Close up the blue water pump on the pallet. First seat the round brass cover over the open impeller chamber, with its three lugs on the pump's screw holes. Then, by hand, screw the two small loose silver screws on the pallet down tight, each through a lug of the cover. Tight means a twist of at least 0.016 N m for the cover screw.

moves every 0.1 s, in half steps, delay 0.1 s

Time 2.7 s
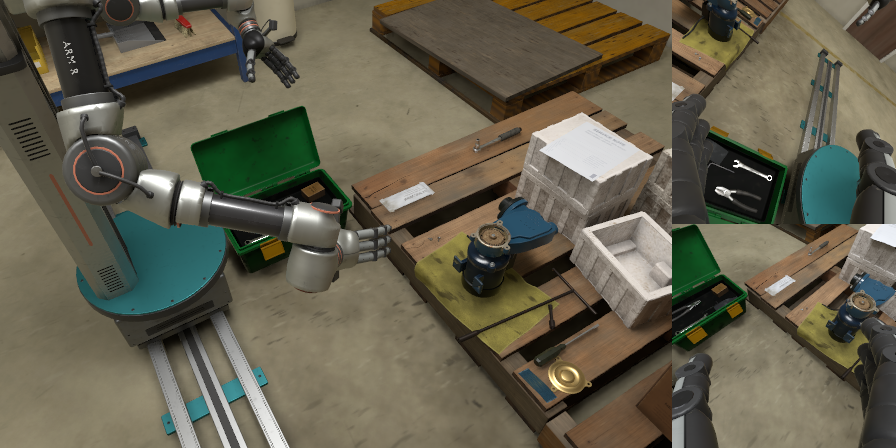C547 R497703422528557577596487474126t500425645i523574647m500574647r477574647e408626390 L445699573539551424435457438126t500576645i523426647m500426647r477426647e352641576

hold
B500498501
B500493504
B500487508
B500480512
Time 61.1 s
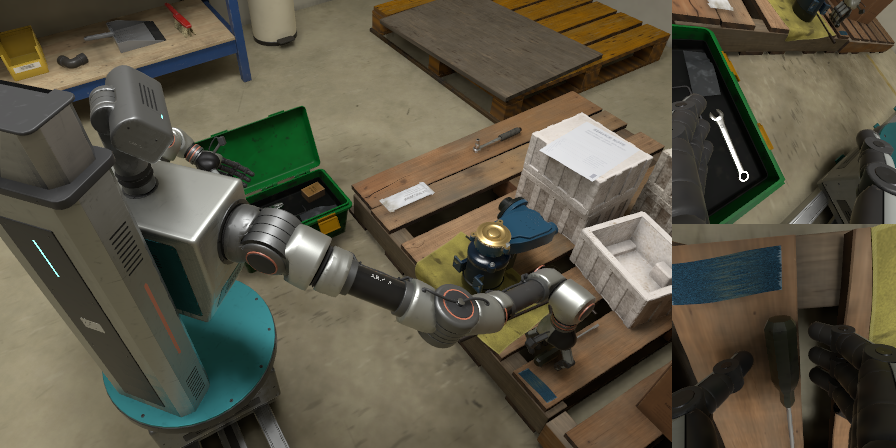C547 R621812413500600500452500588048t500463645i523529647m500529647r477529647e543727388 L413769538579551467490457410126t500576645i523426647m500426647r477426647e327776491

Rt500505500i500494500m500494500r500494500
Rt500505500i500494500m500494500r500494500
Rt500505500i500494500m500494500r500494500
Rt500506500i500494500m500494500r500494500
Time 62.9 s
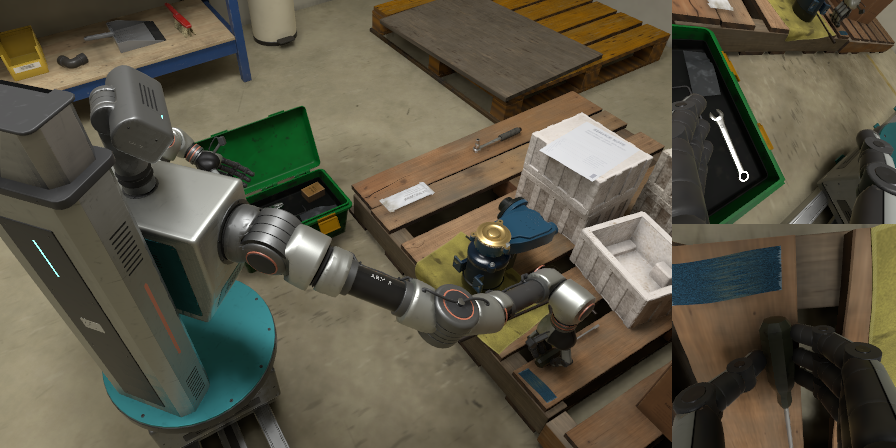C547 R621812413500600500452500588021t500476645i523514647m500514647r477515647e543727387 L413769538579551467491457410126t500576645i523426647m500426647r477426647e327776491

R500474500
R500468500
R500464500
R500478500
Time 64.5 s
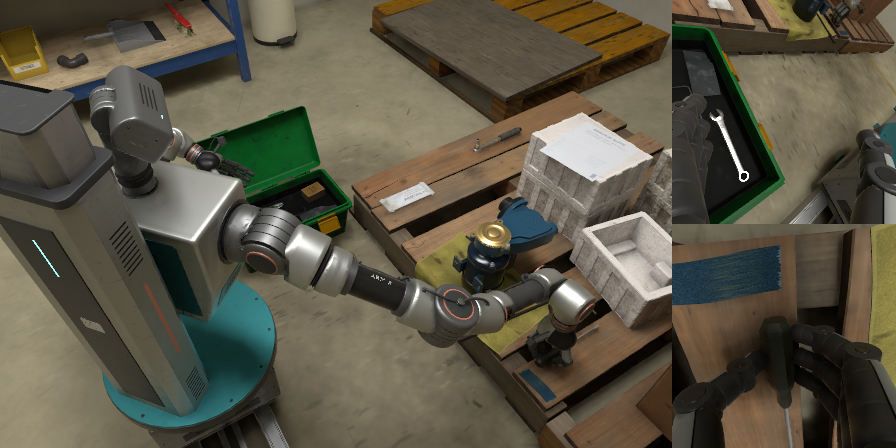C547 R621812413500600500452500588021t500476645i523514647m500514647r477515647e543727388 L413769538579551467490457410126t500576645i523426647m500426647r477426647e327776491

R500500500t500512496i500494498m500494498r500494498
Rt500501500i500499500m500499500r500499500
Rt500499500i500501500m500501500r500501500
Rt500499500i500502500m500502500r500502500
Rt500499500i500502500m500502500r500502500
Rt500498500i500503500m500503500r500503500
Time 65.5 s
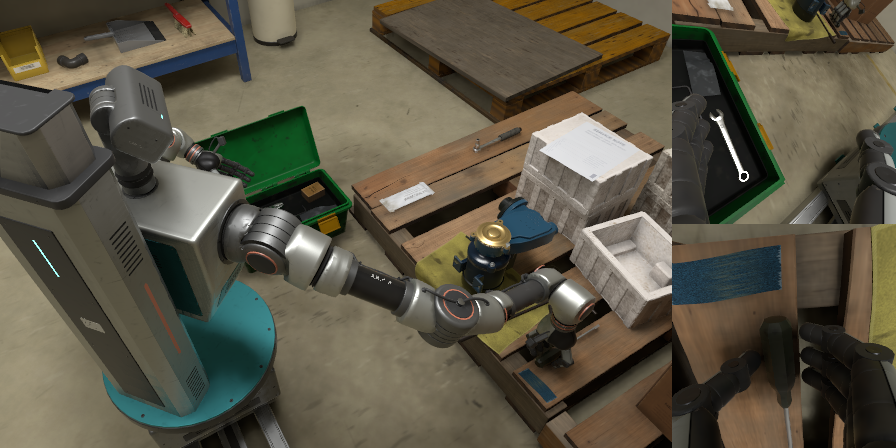C547 R621812413500600500452500588036t500470645i523523647m500523647r477524647e543727388 L413769538579551467490457410126t500576645i523426647m500426647r477426647e327776491

Rt500503500
Rt500503500
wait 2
R500504498
R503508496
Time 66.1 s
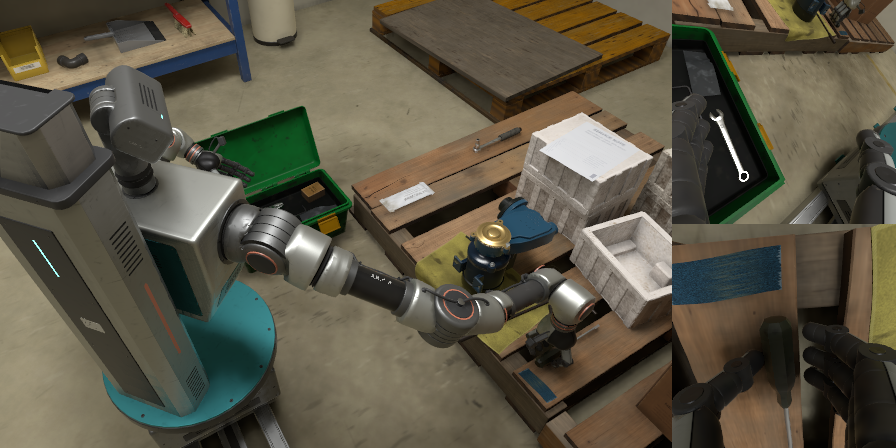C547 R621812413500600500452500588034t500473645i523525647m500525647r477525647e543727388 L413769538579551467490457410126t500576645i523426647m500426647r477426647e327776491

R502510498
R500508500
hold
hold
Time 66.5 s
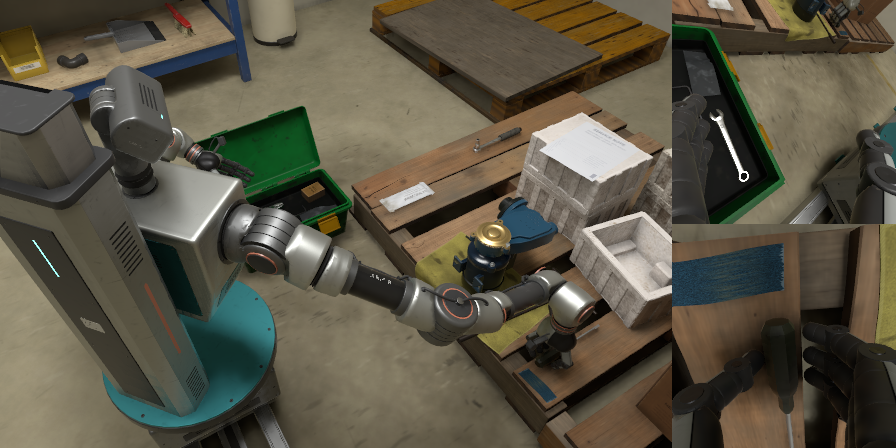C547 R621814412500600500452500588034t500473645i523525647m500525647r477525647e543728389 L413769538579551467490457410126t500576645i523426647m500426647r477426647e327776491

hold
Rt500505500i500494500m500494500r500494500
hold
Rt500505500i500494500m500494500r500494500
Rt500505500i500494500m500494500r500494500
Rt500501500i500493500m500497500r500494500
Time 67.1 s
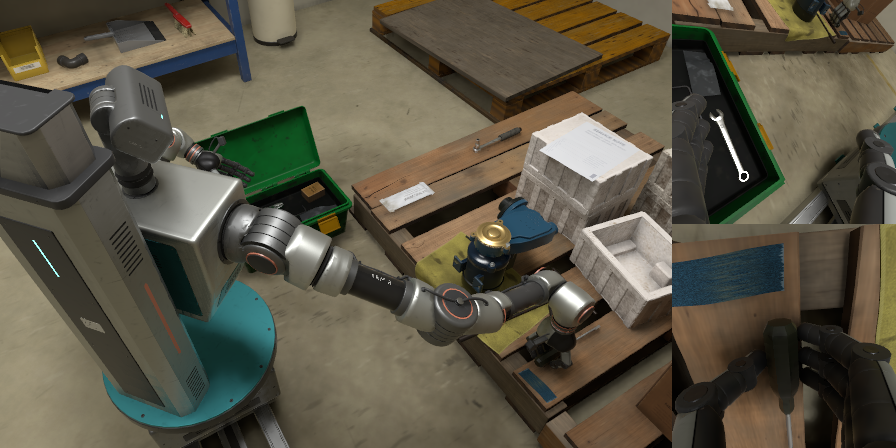C547 R621814412500600500452500588025t500477645i523519647m500519647r477519647e543728389 L413769538579551467490457410126t500576645i523426647m500426647r477426647e327776491

Rt500505499i500497499m500497499r500497499
Rt500514495i500494497m500494497r500494497
Rt500523491i500490496m500490496r500491496
Rt500524490i500489496m500489496r500489496
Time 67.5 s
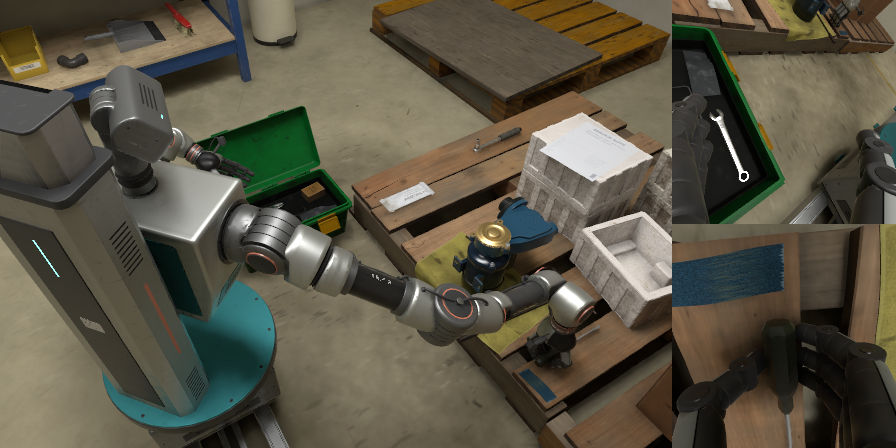C547 R621814412500600500452500588022t500478645i523518647m500518647r477518647e543728389 L413769538579551467490457410126t500576645i523426647m500426647r477426647e327776491

Ri500487495m500488496r500488496
Rt500523490
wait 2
R500494500
R500486500
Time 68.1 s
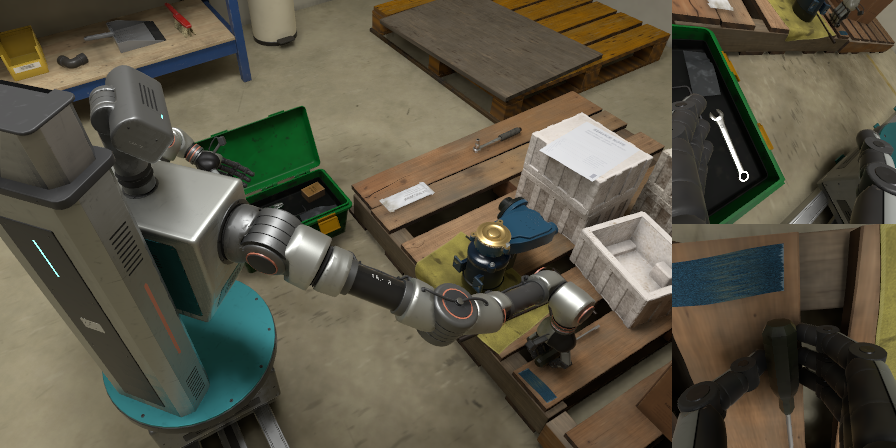C547 R621814412500600500452500588021t500479645i523517647m500518647r477518647e543728389 L413769538579551467490457410126t500576645i523426647m500426647r477426647e327776491

R500478500
R500474498
R500466500
R500466500
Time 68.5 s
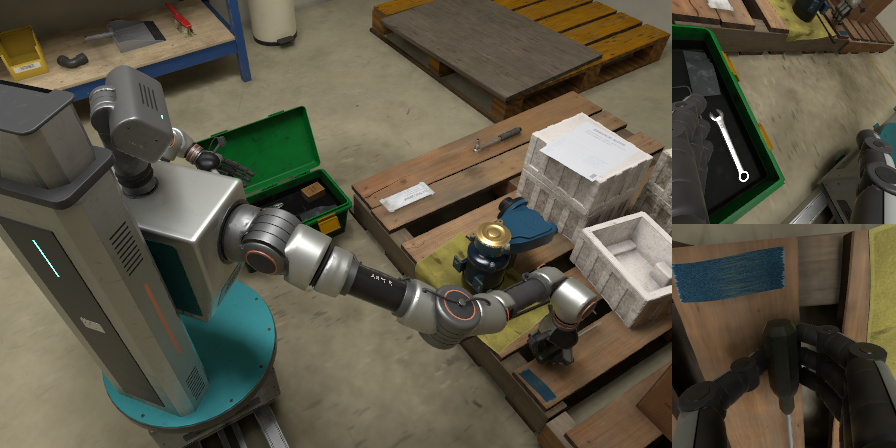C547 R621809412500600500452500588021t500479645i523517647m500518647r477518647e543725386 L413769538579551467490457410126t500576645i523426647m500426647r477426647e327776491

R502476500
R500492500
hold
hold
R491474493 L500490500
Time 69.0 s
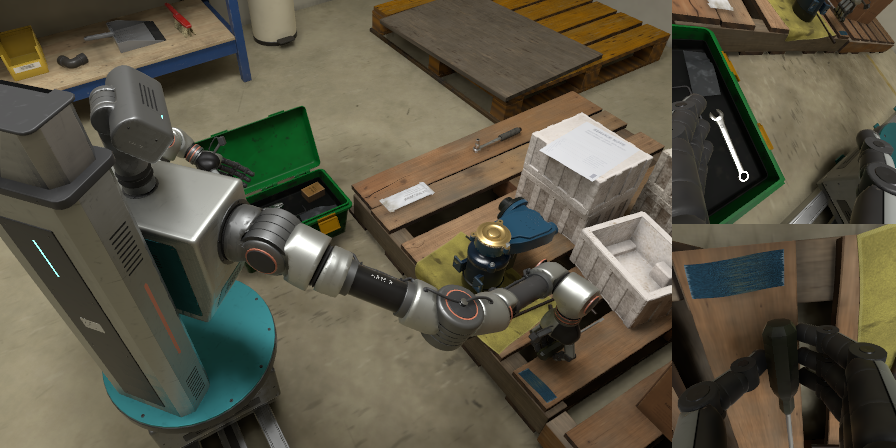C547 R621805412500600500452500588021t500479645i523517647m500518647r477518647e544722384 L413769538579551467490457410126t500576645i523426647m500426647r477426647e327776491

R482450487500502500500 L500480500
R475440490500510500500e496452445 L500478500
R471446492500522502500e481486447 L500482500e488492514
R469452488502538500500 L500480500e479488519
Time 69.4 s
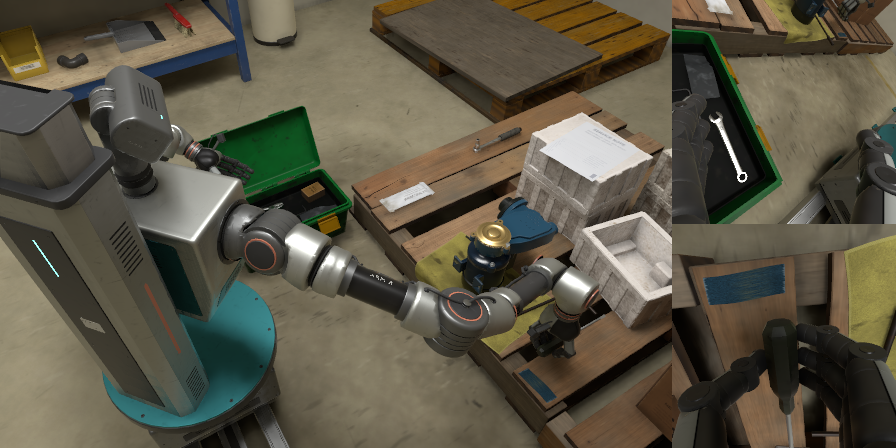C547 R618797411501600500455500589021t500479645i523517647m500518647r477518647e543714375 L413766538579551467491457410126t500576645i523426647m500426647r477426647e327776493

R471460488502554498500 L500478500e481488520
R471470490505562495500 L500478500e490490517
R471474492509562491500 L500478500
R473478490512562488500 L500476500
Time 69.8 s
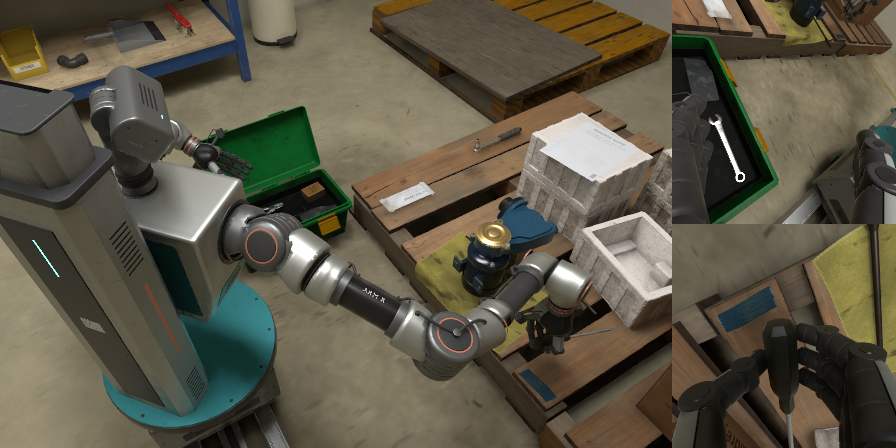C547 R611788409503600502490499599021t500479645i523517647m500518647r477518647e537719364 L413761538579551467491457410126t500576645i523426647m500426647r477426647e323773497

R473482492514562488500 L500476500
R473484492516562488500 L500478500
R475484494520560489500 L500478500
R475486494521560491500 L500478500
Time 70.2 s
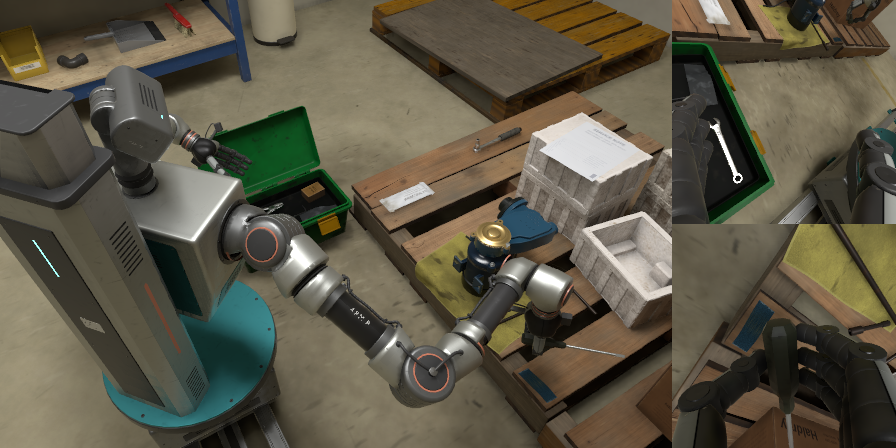C547 R606783407515599508536487593021t500479645i523517647m500518647r477518647e525729355 L413756538579551467491457410126t500576645i523426647m500426647r477426647e323772499

R475486494523560491500 L500478500
R475488494525558491500 L500478500
R473488494527558492500 L500478500
R475488494527556492500e445544492 L500478500
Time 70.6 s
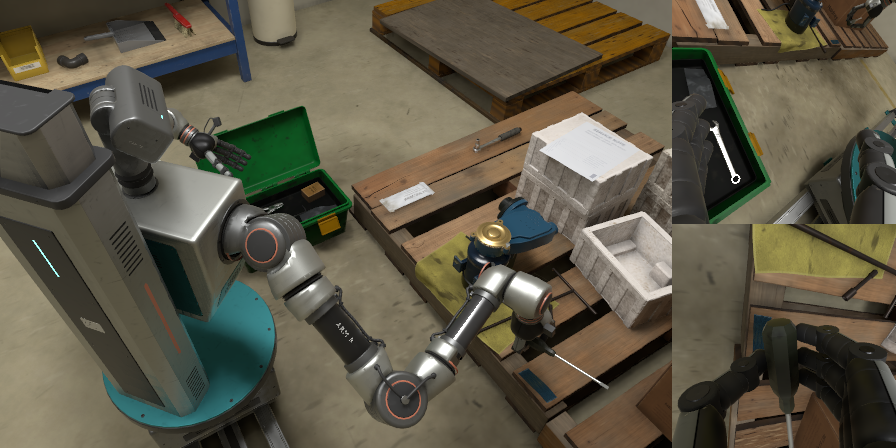C547 R600780406529594517574467559021t500479645i523517647m500518647r477518647e510744351 L413750538579551467491457410126t500576645i523426647m500426647r477426647e324770502

R475488494529556494500e445538492 L500476500e494488517
R475490494533554495500e441548504 L500476500e485484520
R475490494535552495500e437558517 L500478500e483484520
R472488496537552497500e438560526 L500478500e489486519
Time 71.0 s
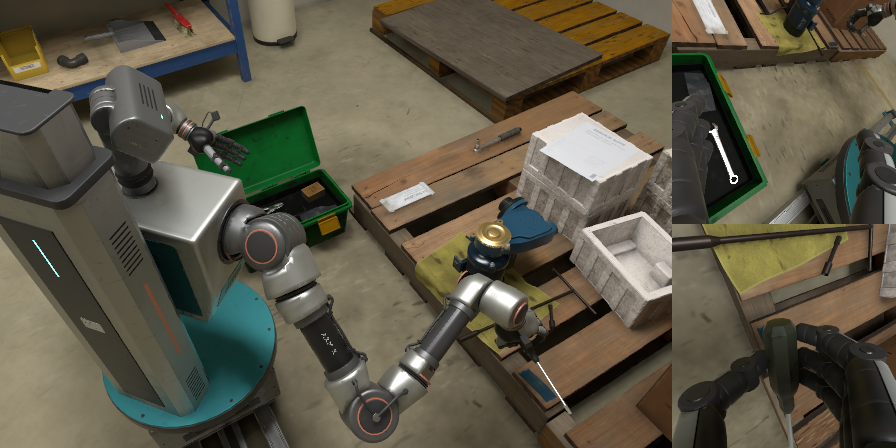C547 R595777405541589522587455520021t500479645i523517647m500518647r477518647e500751351 L413746538579551467491457410126t500576645i523426647m500426647r477426647e323768505

R472488496541552498500 L500478500
R475488494541550498500 L500478500
R473488494543548498500 L500476500
R471488494544546500500 L500476500
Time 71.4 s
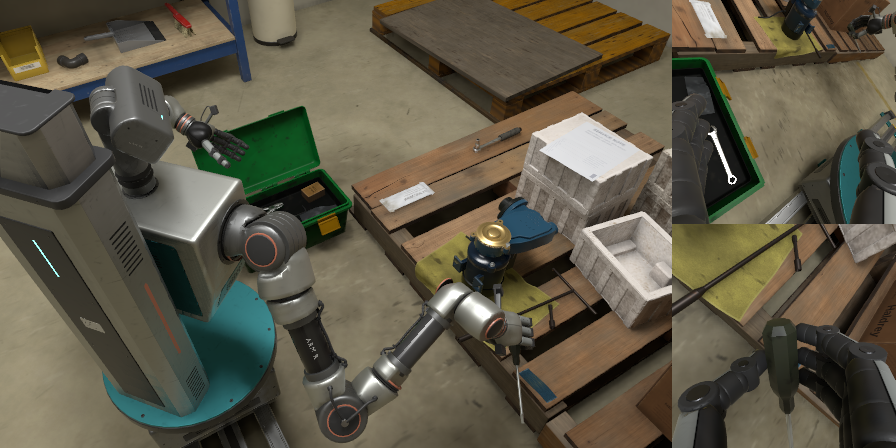C547 R589774403553580529584454472021t500479645i523517647m500518647r477518647e487765358 L413741538579551467491457410126t500576645i523426647m500426647r477426647e321766509

R471488494544544500500 L500478500
R470486496546542500500 L500478500
R469484494548540503500 L500478500
R465484493548538505500 L500478500
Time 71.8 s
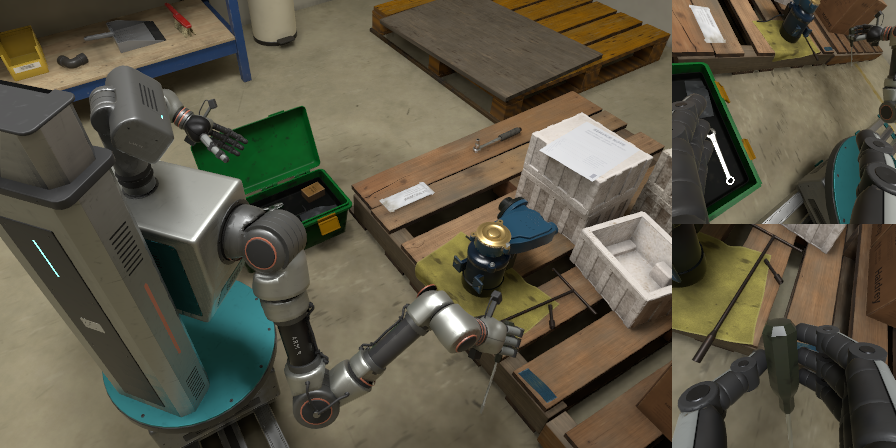C547 R582771402565567536565475428021t500479645i523517647m500518647r477518647e470777375 L413735538579551467491457410126t500576645i523426647m500426647r477426647e322763513

R465484493548534505500 L500478500
R474488496532522502500 L498484500
R490496499512510500500
R498500500502502500500
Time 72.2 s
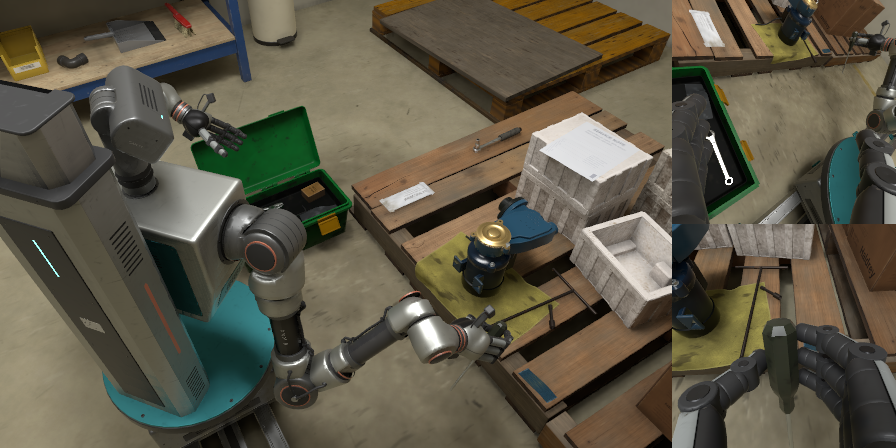C547 R576767401572558539548500412021t500479645i523517647m500518647r477518647e463781384 L413731538579551467491457410126t500576645i523426647m500426647r477426647e322762515

hold
hold
R502498500
L502500500
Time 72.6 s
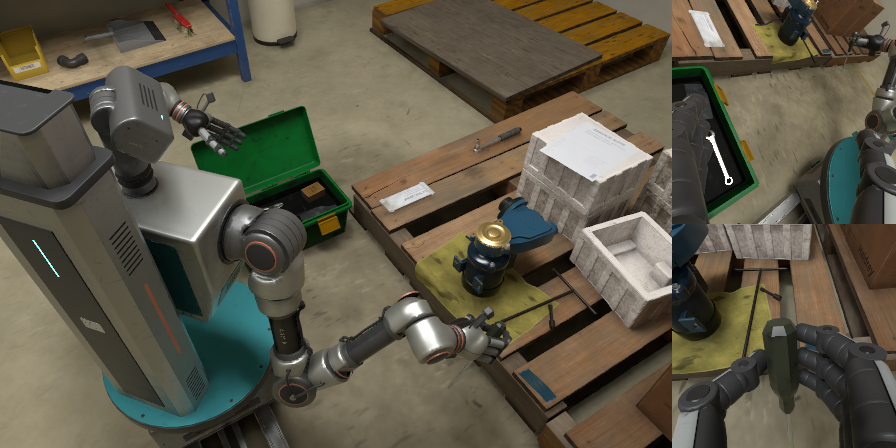C547 R576768401572558539548500412021t500479645i523517647m500518647r477518647e463781384 L413731538579551467490457410126t500576645i523426647m500426647r477426647e323762515

hold
hold
L500500498
B502503502
B509511508
